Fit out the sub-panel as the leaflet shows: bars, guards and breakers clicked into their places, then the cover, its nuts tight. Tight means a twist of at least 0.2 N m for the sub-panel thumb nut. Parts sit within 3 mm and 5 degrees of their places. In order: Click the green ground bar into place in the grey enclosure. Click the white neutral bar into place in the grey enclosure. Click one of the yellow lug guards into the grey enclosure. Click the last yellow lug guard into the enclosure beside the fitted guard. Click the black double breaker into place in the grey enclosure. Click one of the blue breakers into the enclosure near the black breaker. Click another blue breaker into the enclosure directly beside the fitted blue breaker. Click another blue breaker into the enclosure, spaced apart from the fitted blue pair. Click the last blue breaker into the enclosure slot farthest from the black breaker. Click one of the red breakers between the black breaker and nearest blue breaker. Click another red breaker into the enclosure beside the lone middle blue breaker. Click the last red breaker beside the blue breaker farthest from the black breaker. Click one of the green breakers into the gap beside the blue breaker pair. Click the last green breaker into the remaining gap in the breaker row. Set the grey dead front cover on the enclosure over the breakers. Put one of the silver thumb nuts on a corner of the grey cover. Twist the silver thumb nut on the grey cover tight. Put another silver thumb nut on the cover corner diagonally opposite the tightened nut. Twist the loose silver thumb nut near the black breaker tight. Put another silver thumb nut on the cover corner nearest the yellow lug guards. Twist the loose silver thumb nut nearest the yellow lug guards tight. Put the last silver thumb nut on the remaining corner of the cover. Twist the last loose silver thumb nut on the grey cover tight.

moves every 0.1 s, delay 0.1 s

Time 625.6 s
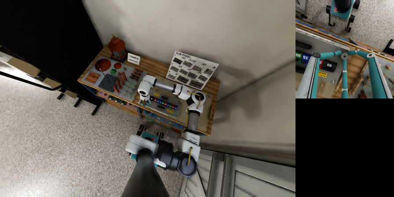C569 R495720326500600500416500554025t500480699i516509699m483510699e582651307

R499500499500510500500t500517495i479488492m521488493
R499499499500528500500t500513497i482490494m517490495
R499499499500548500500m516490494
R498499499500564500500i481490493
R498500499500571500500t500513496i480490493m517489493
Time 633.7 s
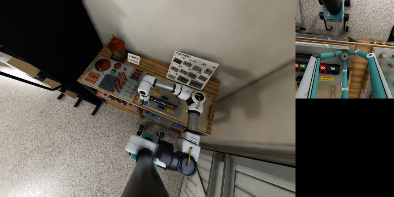C569 R495721326500600500446500584020t500483699i515508699m486508699e581651307

R499499499500573500500t500515495m518488492
R498499499500574500500i482490493m519488492
R498499499500575500500i481490493m519487492
R498498499500575500500e501506499
R498499500500575500500
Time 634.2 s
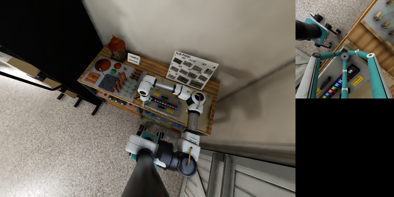C569 R495721326500600500543500590020t500484698i514508699m486508699e582652307

R498499500500575500500
R499499500500575500500
R499499500500575500500
R499499500500575499500
R498499500500575499500
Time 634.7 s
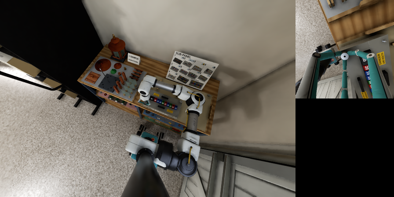C568 R495721327499600500600501509020t500483698i514508699m486508699e582654307

R498499500500575499500
R498499499501575500500
R499499499501575500500
R499499500500575500500
R499499500500575500500
